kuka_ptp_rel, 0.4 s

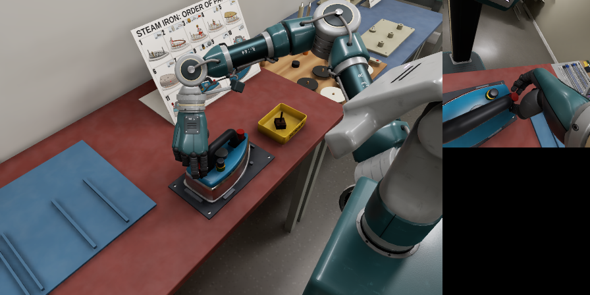R joints 121 44 -121 101 -33 71 94, 438 -88 106, 1 0 -100, -57 82 -1, 24, tips 15 27 124, 23 66 125, 6 66 126, -10 41 59, -21 40 55. Torso joints 560. Base. Camera 112 308 707, 38 -57 -72, -83 -56 0

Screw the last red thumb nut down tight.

PTP_REL {A1 -1.19, A2 -1.78, A3 0.63, A4 -1.72, A5 0.36, A6 3.53, A7 -5.31}
GRIP(25.2)
SET_ring({ring_x 0.1, ring_y -0.1, ring_z 3.7})
SET_little({little_x 0.1, little_y -0.3, little_z 2.4})
SET_torso({t1 2.3})
